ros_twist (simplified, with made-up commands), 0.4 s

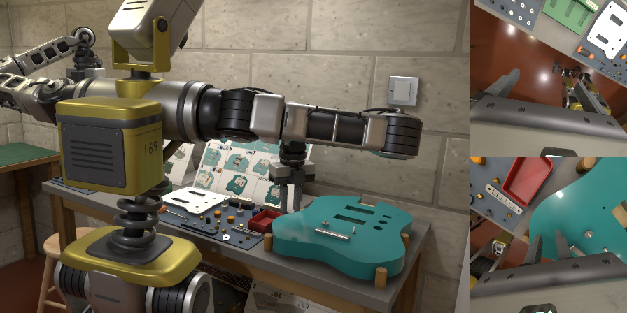R 294 -274 102, 0 0 -100, 64 -77 1, 27. L 305 370 322, 0 0 -100, 0 -100 0, 110. Base. Camera -687 -487 503, 90 34 -26, 36 -93 1

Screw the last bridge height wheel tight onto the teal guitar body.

right_twist: {linear: {x: -0.032, y: 0.093, z: 0.001}, angular: {x: 0.01, y: 0.01, z: 1.61}}
right_gripper: {position: 0.027}
left_twist: {linear: {x: 0.000, y: 0.000, z: 0.000}, angular: {x: 0.00, y: 0.00, z: 0.00}}
left_gripper: {position: 0.110}
cmd_vel: {linear: {x: 0.000, y: 0.000}, angular: {z: 0.000}}
